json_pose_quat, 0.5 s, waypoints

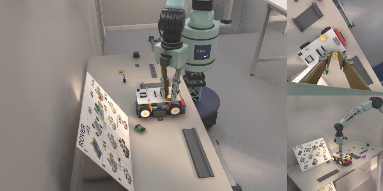R 900 -386 120, 0 0 -100, 65 76 0, 29. Base. Camera 1847 -574 798, -81 6 -58, 9 100 -3
{"arm": {"position": [0.900, -0.386, 0.120], "rotation": [0.000, 0.348, 0.937, 0.001], "gripper": 0.029}, "base": [0.000, 0.000, 0.000]}

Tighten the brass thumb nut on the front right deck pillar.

{"arm": {"position": [0.900, -0.385, 0.121], "rotation": [0.000, 0.414, 0.910, 0.001], "gripper": 0.010}}
